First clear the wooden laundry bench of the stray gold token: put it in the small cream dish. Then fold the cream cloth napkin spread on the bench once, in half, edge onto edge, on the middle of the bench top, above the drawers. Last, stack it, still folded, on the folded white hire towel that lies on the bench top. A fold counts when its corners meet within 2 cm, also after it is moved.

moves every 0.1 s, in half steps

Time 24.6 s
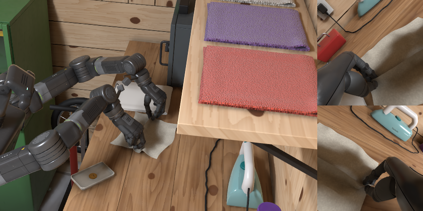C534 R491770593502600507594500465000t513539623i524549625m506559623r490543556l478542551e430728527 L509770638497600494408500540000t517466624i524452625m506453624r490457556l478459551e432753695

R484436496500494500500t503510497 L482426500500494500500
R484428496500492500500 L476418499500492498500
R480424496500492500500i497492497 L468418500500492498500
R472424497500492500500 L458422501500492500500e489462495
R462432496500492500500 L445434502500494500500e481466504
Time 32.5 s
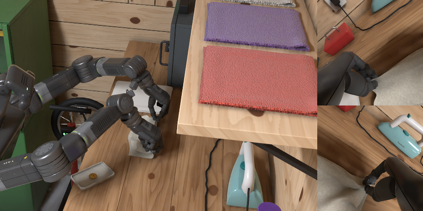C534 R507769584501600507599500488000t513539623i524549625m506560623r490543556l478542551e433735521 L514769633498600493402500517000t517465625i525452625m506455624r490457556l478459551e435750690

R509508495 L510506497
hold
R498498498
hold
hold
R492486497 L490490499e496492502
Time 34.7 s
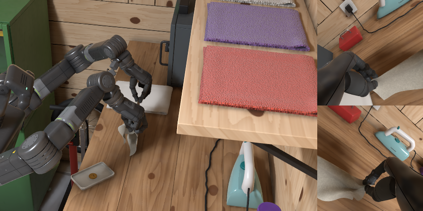C534 R492749585501600507600500494000t513539623i524549625m506560623r490543556l478542551e426724518 L496749635500600493401500511000t517465625i525452625m506455624r490457556l478459551e428741693

hold
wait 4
R500508498 L500506498
R502520498 L502518498
R506530497 L506530499
R510534497 L510534497
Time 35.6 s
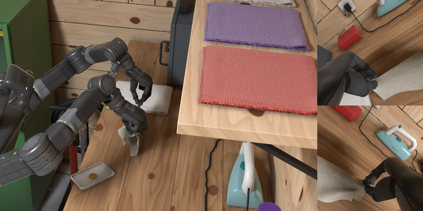C534 R492753585501600506600499494000t513539623i524549625m506560623r490543556l478542551e427726517 L497753635499600493401500511000t517465625i525452625m506455624r490457556l478459551e429742694

R513534495 L512534497
R511532495 L510532497
R508528497 L510526499
R506522497 L508520499
R504512497 L502510498
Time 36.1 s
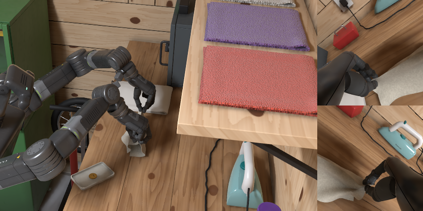C534 R496761585501600507600500494000t513539623i524549625m506560623r490543556l478542551e430730516 L500761634499600493401500511000t517465625i525452625m506455624r490457556l478459551e429746695

L498502498
hold
hold
R508504497502498500500 L504506497500498500500
R521510494502496500500 L511514495
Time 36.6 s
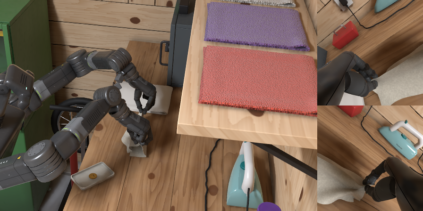C534 R497762585501600507600500495000t513539623i524549625m506560623r490543556l478542551e430730516 L501762634500600493401500510000t517465625i525452625m506455624r490457556l478459551e430747695

R531518492500494500500 L517520494500494500500
R533520492500494500500 L521522494500492500500
R533524494500492500500 L521524494500492500500
R531524494500492500500 L521524496500494500500
R527522495500494500500 L519518496500494500500
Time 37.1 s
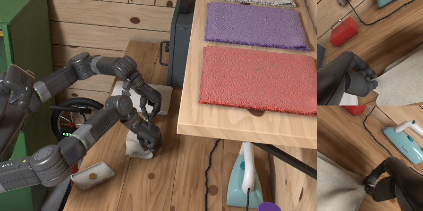C534 R506769583499600507600500501000t513539623i524549625m506560623r490543556l478542551e433736517 L507769633499600493400500505000t517465625i525452625m506455624r490457556l478459551e432749693

R521516496500496498500 L514512498e507502493
R510508497 L506506499500496498500e502498496
hold
R496498498
L498498500
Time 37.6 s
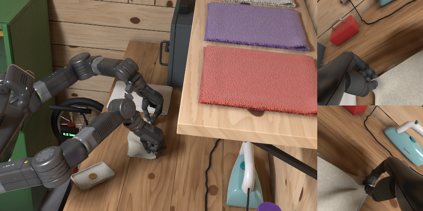C534 R508771583500600507600500502000t513539623i524549625m506560623r490543556l478542551e434737518 L508770633500600493400500502000t517465625i525452625m506455624r490457556l478459551e433749692

hold
hold
hold
R500496498 L504498498500502500500
R504498498500502500500 L510498499500504500500
hold
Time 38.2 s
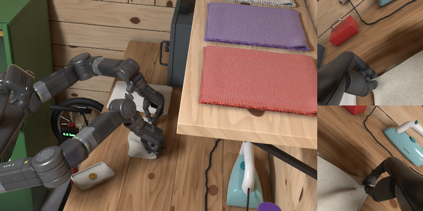C534 R509771583500600507600500502000t513539623i524549625m506560623r490543556l478542551e434738518 L510771633500600493400500504000t517465625i525452625m506455624r490457556l478459551e433749692

hold
hold
hold
hold
R498496498t502503499i499499499m500503501r500500502l500499501 L498496498t499493498i498501500m500496500r500500501l500500501
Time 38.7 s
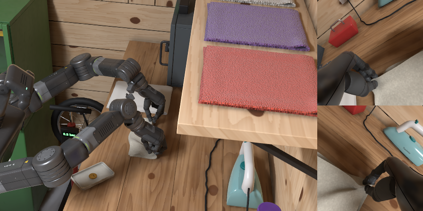C534 R509771584500600507600500501000t513539623i524549625m506560623r490543556l478542551e434738519 L510771633500600493400500504000t517465624i525452625m506455624r490457556l478459551e433749692

R498494498t502490501i501514502m500510502r500497503l500499503 Lt498506500i501487502m501481502r500501504l500501503
Rt502480501i502524501m500515502r500498508l501497506 L498494498t498516500i500476501m501475502r500502508l501502507
R496492498t501479501i500526501m500512501r500499505l501499505 L498492500t499519500i500478500m500476500r500501505l500502505
R496492500i499517498r500500503 L498490498i499483499m500485500
R496490500t500495500i499508498r500500502l500500502 L496488498i499492499m500492500r500500502l500500502
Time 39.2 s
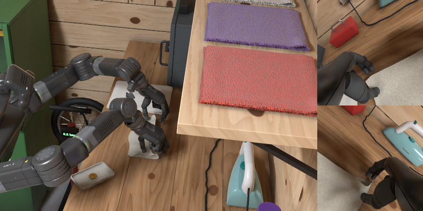C534 R509770583500600507600500501042t515518624i524575626m506576625r490541563l478540557e434737519 L510770633500600493400500504041t515482624i524426626m506425626r490459563l478461557e434749691

R496490500502500500500r500500502l501499502 L496486498m500497500
R496486498510500499500r500500502l500500502 L496482498502502500500
R497482496521498496500r500500502 L494478497502506500500r500500502l501500501
R493480491531496496500l500500501 L490474497502508500500
R491480491537494494500 L484472500502508498500
